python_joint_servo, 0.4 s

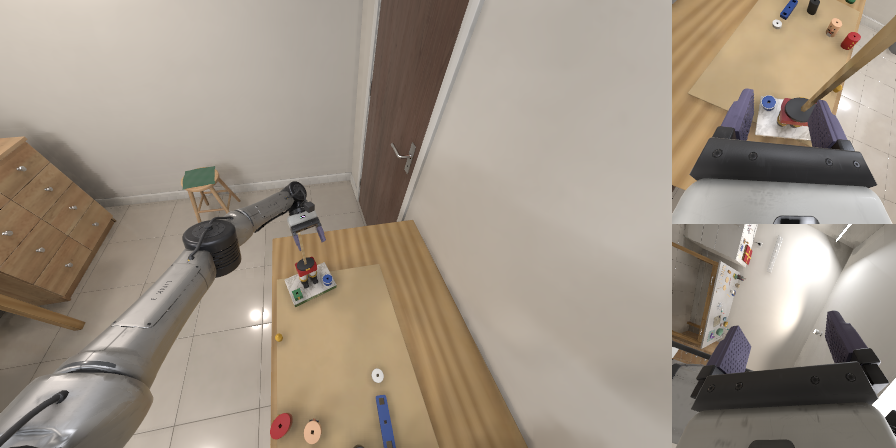R joints 139 7 9 103 143 -54 102, -157 -241 988, -85 49 -20, -41 -35 84, 94. L joints 67 29 -84 33 -49 107 -126, 572 283 220, -54 -68 -50, -78 62 0, 68. Torso joints 489. Base. Head 25 51. Camera 229 33 833, 57 27 -78, 43 -90 0
right.servo_j([2.422, 0.113, 0.153, 1.794, 2.502, -0.935, 1.785])
right.gripper.move(0.094)
left.servo_j([1.171, 0.506, -1.457, 0.568, -0.849, 1.875, -2.191])
left.gripper.move(0.068)
torso.move(0.489)
base.move(0.000, 0.000, 0.000)
head.move(0.441, 0.891)

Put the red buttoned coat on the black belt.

right.servo_j([2.423, 0.113, 0.153, 1.792, 2.502, -0.936, 1.784])
left.servo_j([1.223, 0.495, -1.497, 0.821, -0.804, 1.749, -2.013])
left.gripper.move(0.065)
